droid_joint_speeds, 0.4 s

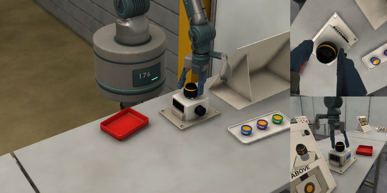R joints -4 31 117 0 32 62, 507 31 114, 0 0 -100, 85 53 0, 68. Torso joints 255. Base. Camera 1738 -910 1082, -73 42 -54, 50 86 -1

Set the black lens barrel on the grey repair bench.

[0.05, 0.02, -0.03, 0.02, 0.03, 0.62, 0.24, 0.000, 0.000, 0.000, 0.000]
